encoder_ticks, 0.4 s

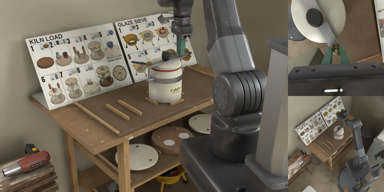R joints 0 42 73 0 65 90, 622 -65 1013, 1 0 -100, 100 0 1, 18. Torso joints 499. Base. Camera -675 499 1473, 86 -27 -43, -30 -95 -1
2048,2525,2873,2050,2786,3070,18,499,0,0,2048

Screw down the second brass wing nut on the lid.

2048,2525,2875,2048,2788,3122,0,499,0,0,2048
